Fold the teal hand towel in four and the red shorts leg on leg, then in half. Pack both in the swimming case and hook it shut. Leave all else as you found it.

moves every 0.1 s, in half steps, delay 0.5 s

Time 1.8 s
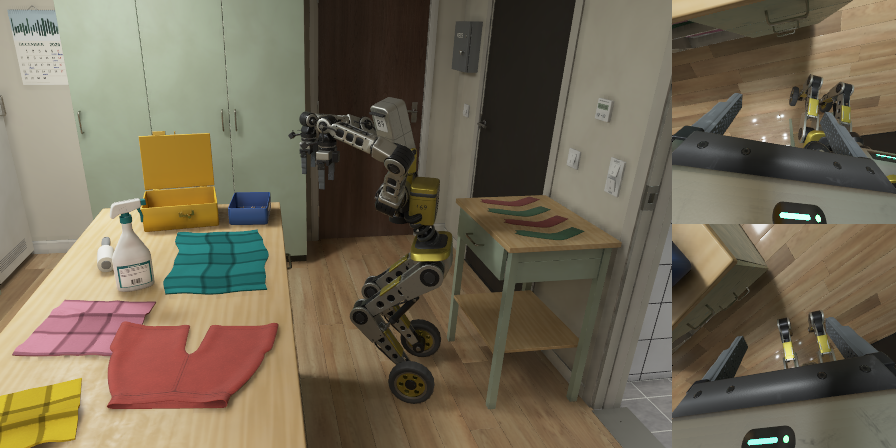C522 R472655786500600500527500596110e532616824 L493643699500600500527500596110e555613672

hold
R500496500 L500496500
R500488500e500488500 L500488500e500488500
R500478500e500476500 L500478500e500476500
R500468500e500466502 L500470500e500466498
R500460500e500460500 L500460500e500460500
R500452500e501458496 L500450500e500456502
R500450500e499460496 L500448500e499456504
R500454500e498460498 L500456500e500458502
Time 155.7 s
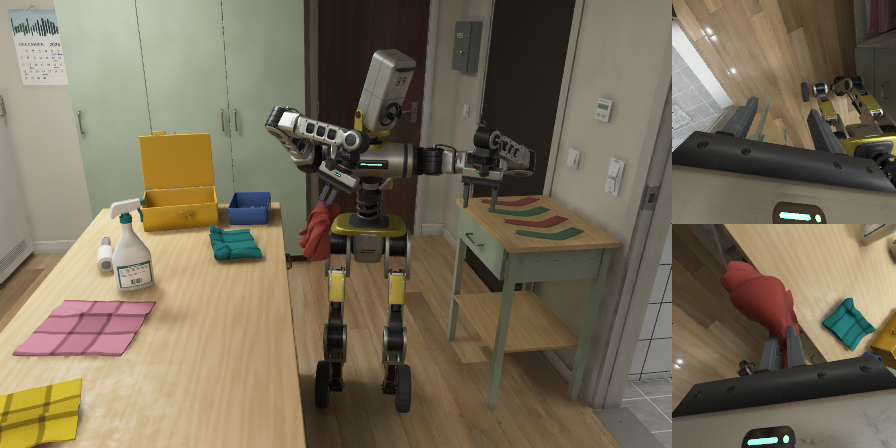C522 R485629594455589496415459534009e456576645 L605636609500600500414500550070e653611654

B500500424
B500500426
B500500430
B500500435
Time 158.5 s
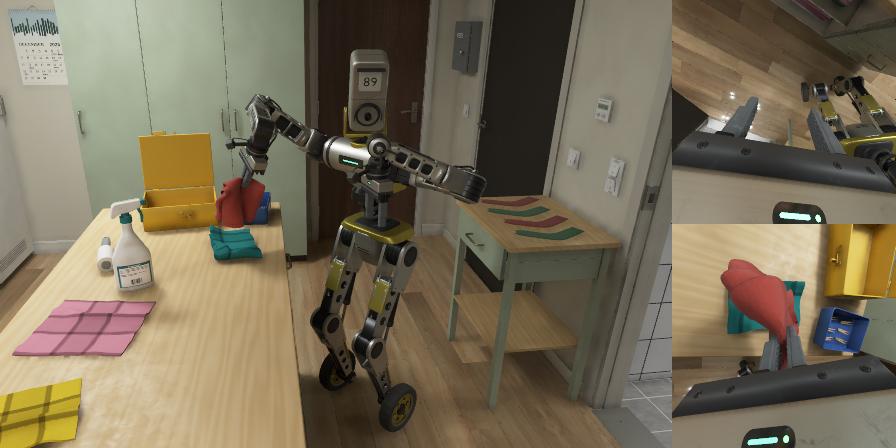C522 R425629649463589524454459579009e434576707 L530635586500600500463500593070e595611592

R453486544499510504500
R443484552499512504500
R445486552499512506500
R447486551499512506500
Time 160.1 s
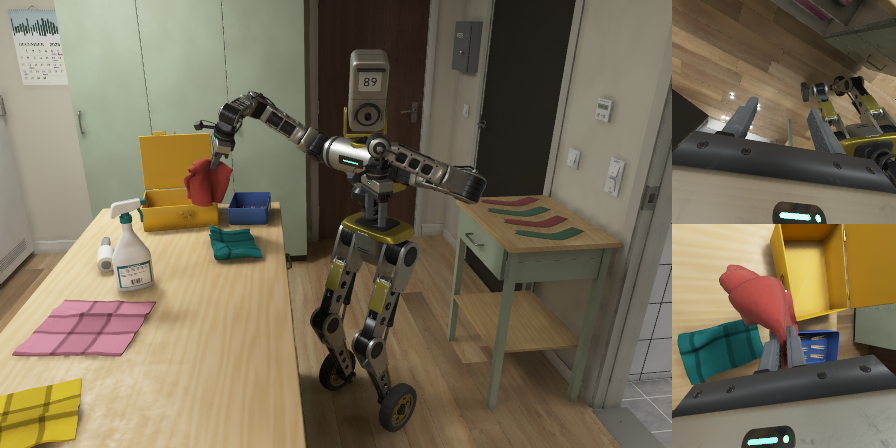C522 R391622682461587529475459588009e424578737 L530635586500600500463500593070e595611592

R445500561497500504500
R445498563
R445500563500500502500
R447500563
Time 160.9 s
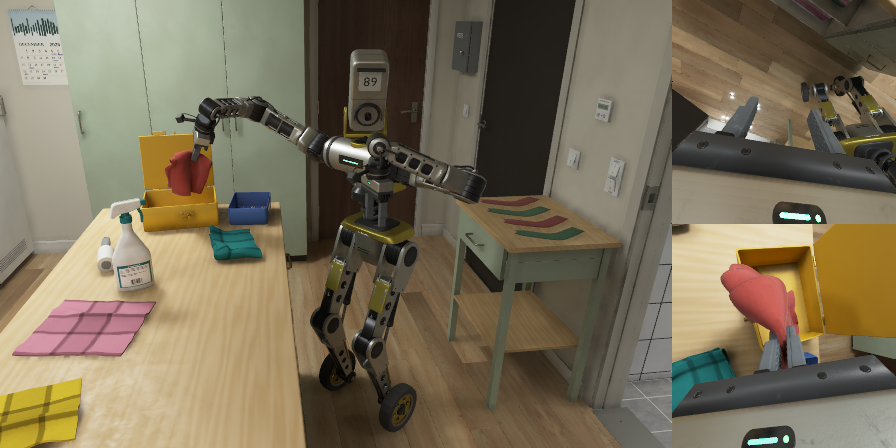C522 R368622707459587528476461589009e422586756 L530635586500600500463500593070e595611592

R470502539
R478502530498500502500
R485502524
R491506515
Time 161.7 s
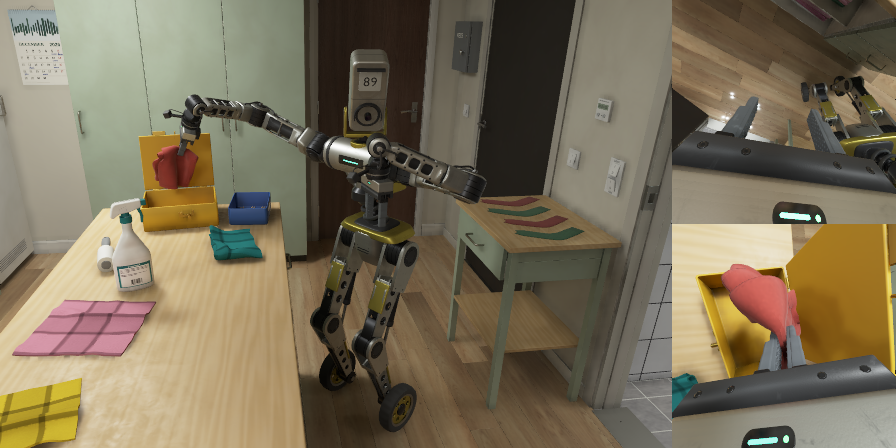C522 R352623728458587525476463590009e422592766 L530635586500600500463500593070e595611592

R499538506498502498500e496524509
R499544504498502498500e494532509
R499548504498502498500
R499548504498500498500
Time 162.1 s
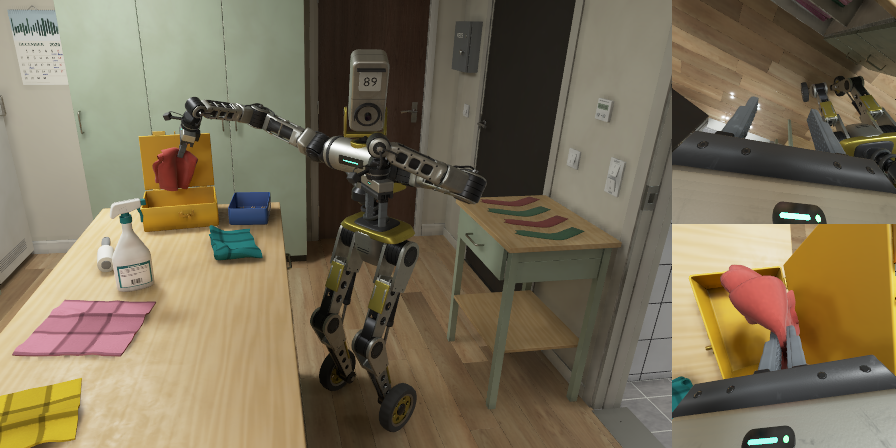C522 R351627730458588524475463590009e422595768 L530635586500600500463500593070e595611592

R500546502498500498500
R500528500
R500508500
hold
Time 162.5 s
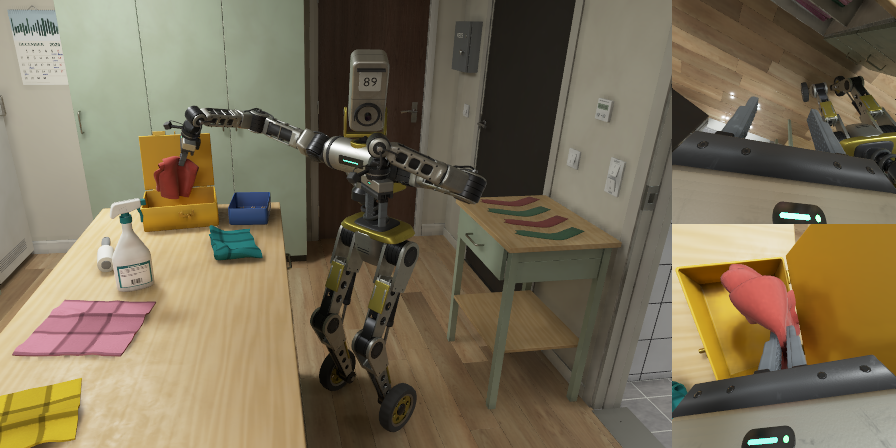C522 R350637731461589524476465590009e421600769 L530635586500600500463500593070e595611592

hold
hold
hold
hold
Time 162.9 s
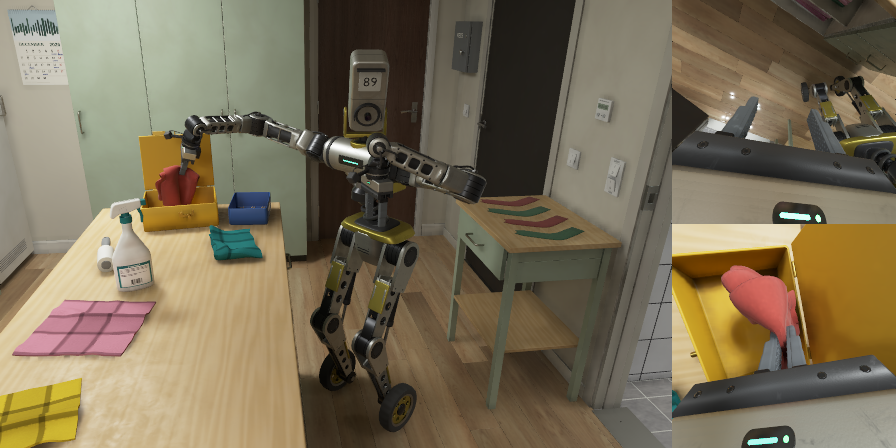C522 R350644731462589523475466591009e421603770 L530635586500600500463500593070e595611592

hold
hold
hold
hold
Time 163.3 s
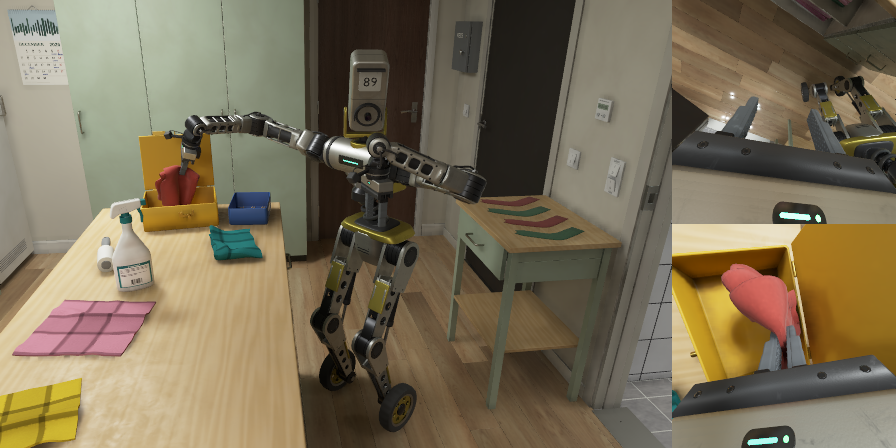C522 R350643731462589523475466591009e421603771 L530635586500600500463500593070e595611592

hold
hold
hold
hold
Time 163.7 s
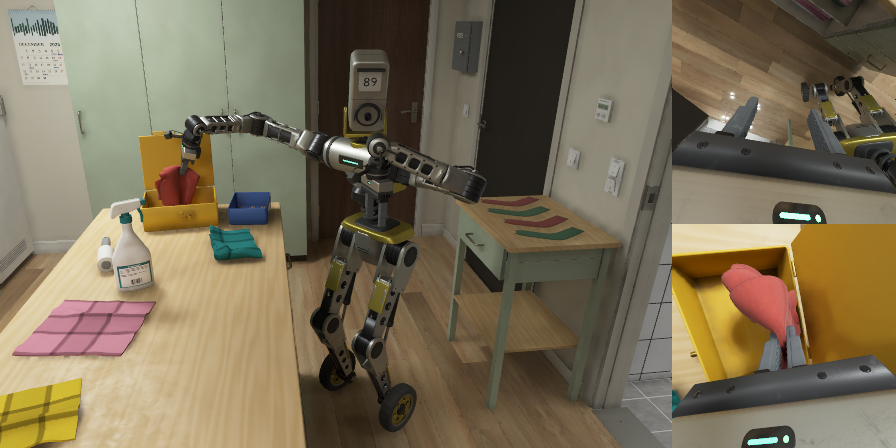C522 R350643731462589523475466591009e421603770 L530635586500600500463500593070e595611592

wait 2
R500502502500502500500
R495508513502502498500
R493514525505502497500
R493518527505502497500
R494518521506502499500e499514504
R497518514506502499500e496514499
R498516508504502499500
R499514506504502499500
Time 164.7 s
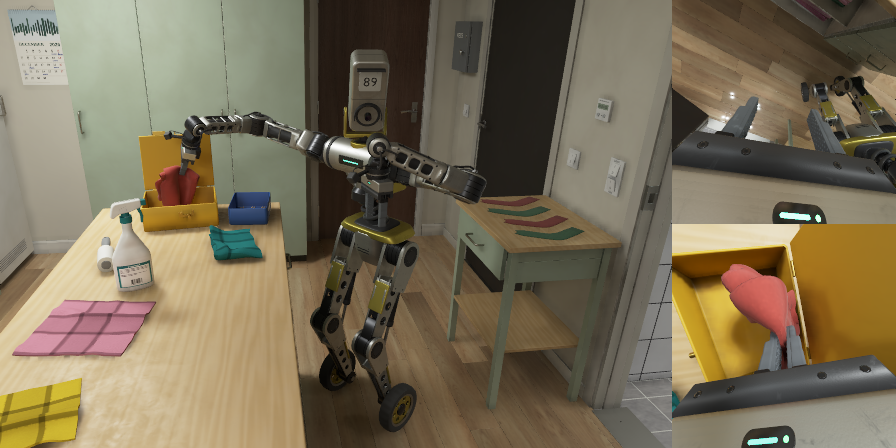C522 R350645733463589525475465590009e421603771 L530635586500600500463500593070e595611592

R500516502504502501500
R502514492504500501500
R505512485504500501500
R507512473504500501500
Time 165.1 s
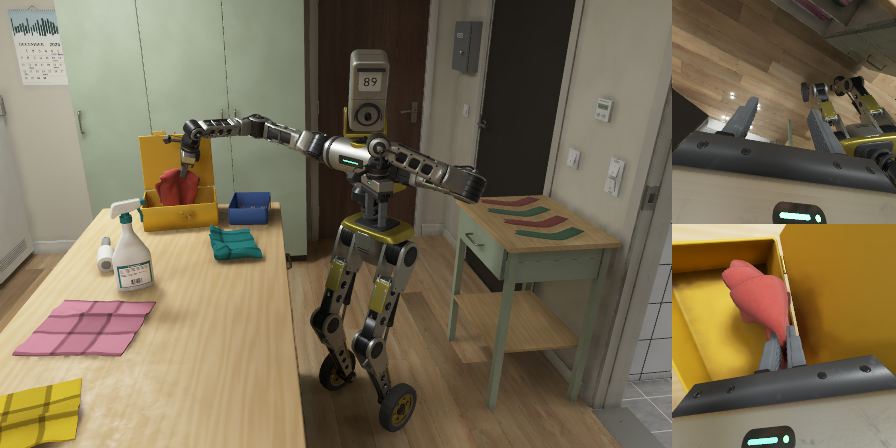C522 R349649737464589529476461589009e420606771 L530635586500600500463500593070e595611592

R509512465504500501500
R510512461
R512512460
R511514463
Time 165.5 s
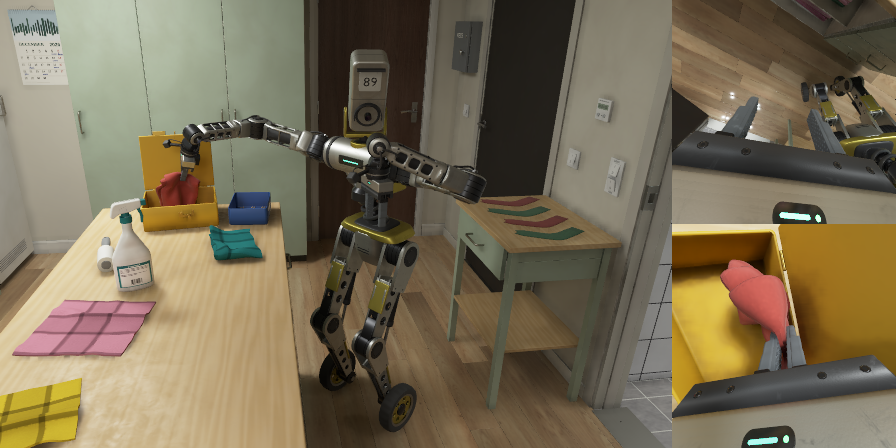C522 R349652737465588532476459588009e419606770 L530635586500600500463501593070e595611592

R508516467
R509518465496500499500
R509520465492500498500
R508520469492500498500
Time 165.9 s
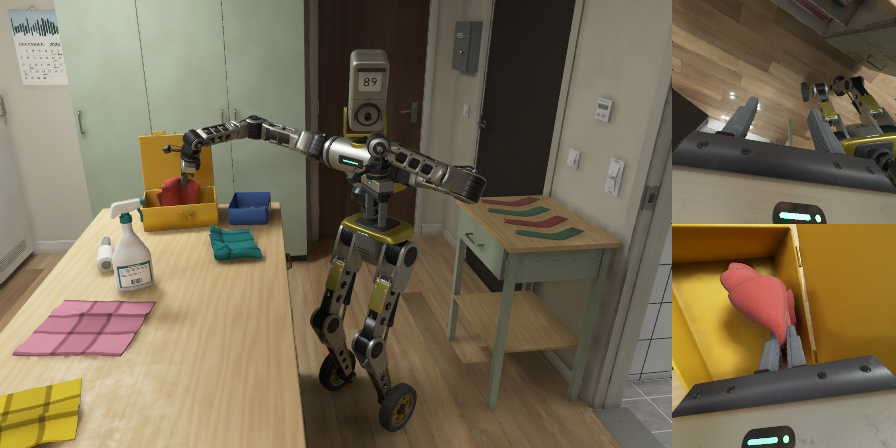C522 R351655729464587534476457587009e417605764 L530635586500600500463501593070e595611592

R508522471492502498500
R507522473488502498500
R507524473487500495500
R507526475483500493500
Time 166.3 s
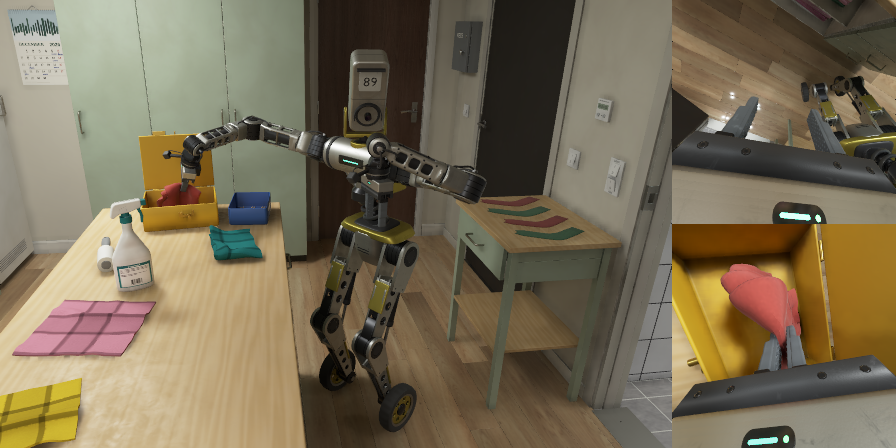C522 R353659721465588532476459588009e416605760 L530635586500600500463500593070e595611592

R507526477481502492500
R506526481481502492500
R505524485481502492500
R502524490483500493500
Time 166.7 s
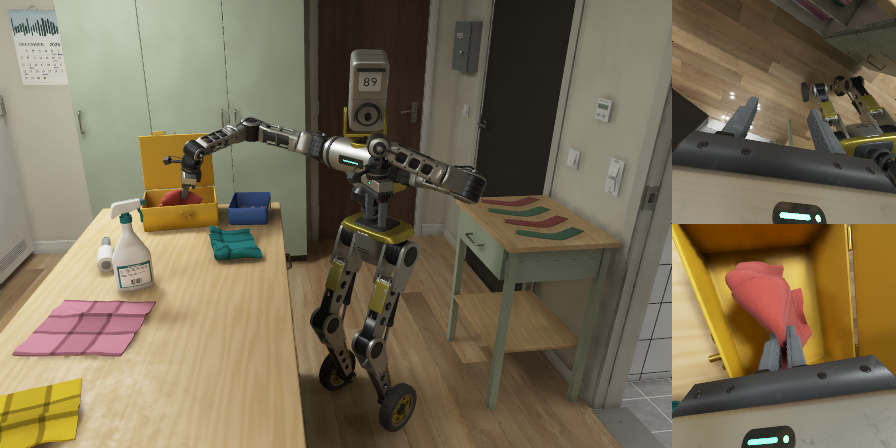C522 R355664715467591525476466591009e415606759 L530635586500600500463500593070e595611592

R502524492485500493500
R502522492485500493500
R501520496485500495500
R502520498485500495500
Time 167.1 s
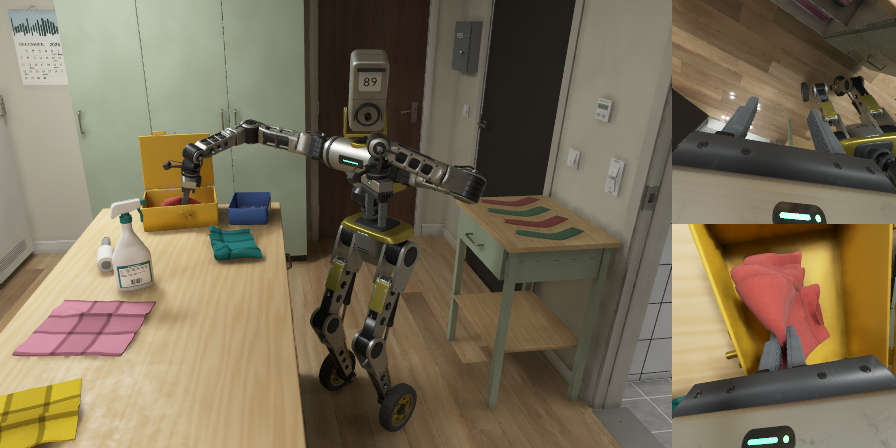C522 R356670710472595513475479595009e415609759 L530635586500600500463500593070e595611592

R502518498487500495500
R500510500
R500504500496500499500
R500500500498500500500
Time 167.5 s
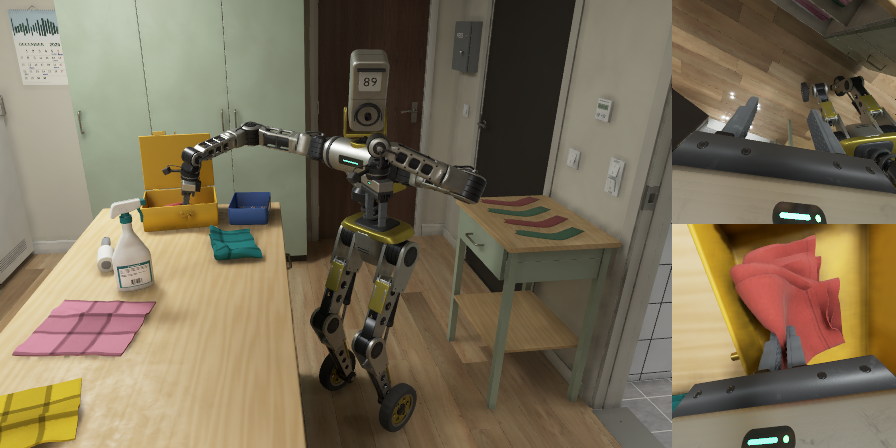C522 R356675708478597502474492596009e415611762 L530635586500600500463500593070e595611592

R500500500
hold
hold
R499506504500500498500
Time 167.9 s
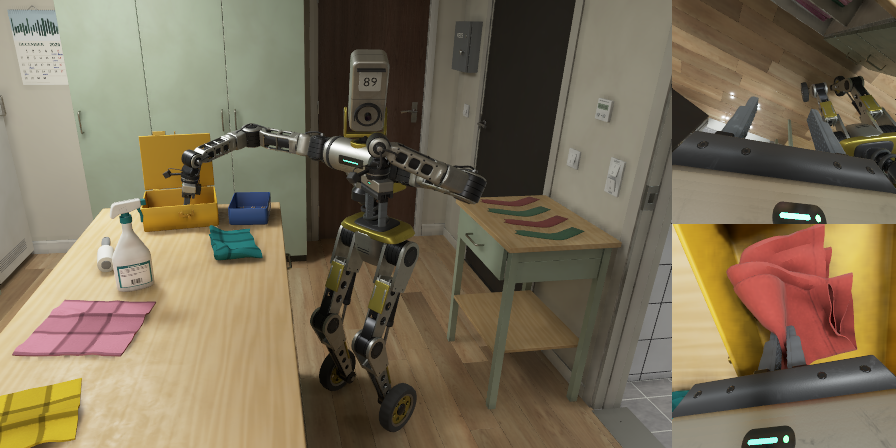C522 R357678708480598495474500596009e416613763 L530635586500600500463500593070e595611592

R498514508501500494500
R499514506
R499510506503500496510
R499506504502500498506
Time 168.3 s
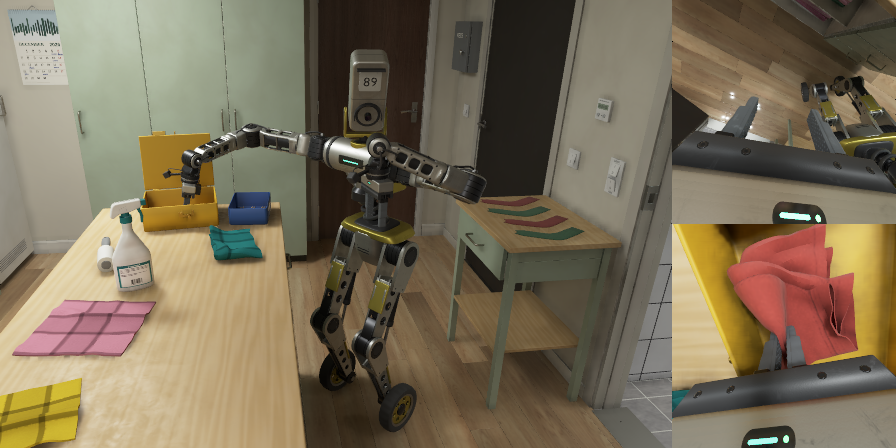C522 R357678708480598494474500596009e416613763 L530635586500600500463500593070e595611592

R500502502500502500511
hold
hold
hold
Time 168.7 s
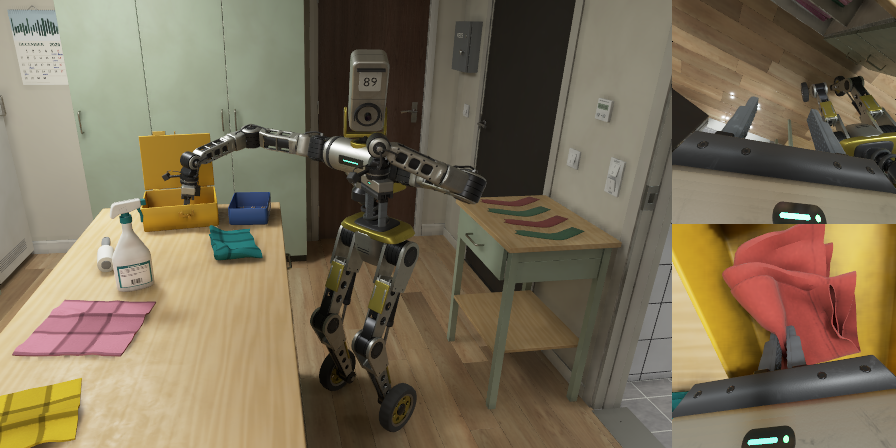C522 R356680709483598495473500596019e415613762 L530635586500600500463500593070e595611592

R498500500500500500514
hold
R500498498
R500492498
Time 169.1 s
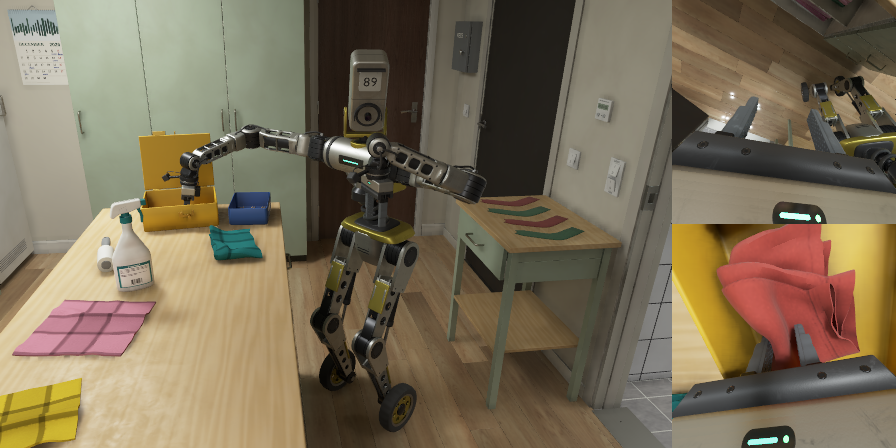C522 R356681709483598496474500597030e415613762 L530635586500600500463500593070e595611592

R500484498e502488500
R500472498
R503462496
R503454496
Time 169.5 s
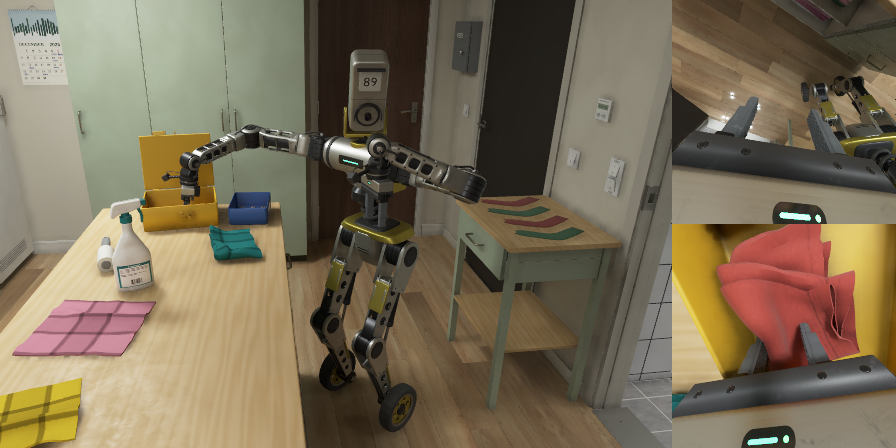C522 R356681709483599496474500597044e415613762 L530635586500600500463500593070e595611592

R501450496
R501450496
R501452496
R501452496
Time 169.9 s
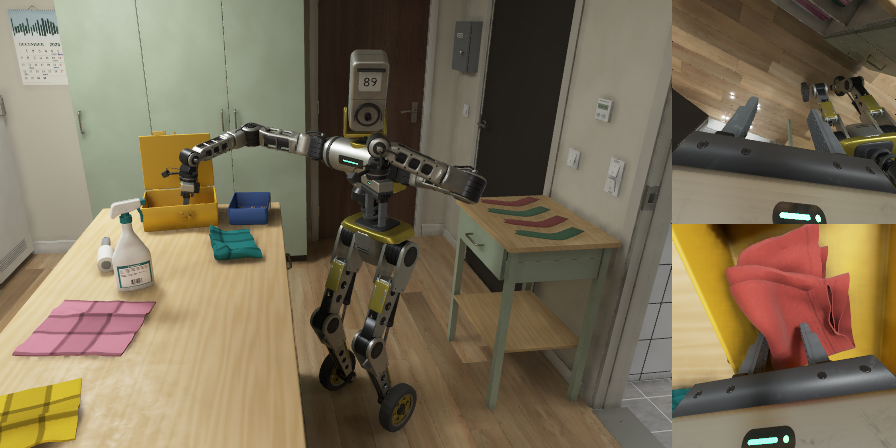C522 R356675709483598496474500597044e416611762 L530635586500600500463500593070e595611592

R500454498502500500500
R500454498502500502500
R502456498504500503500
R502454498506500503500
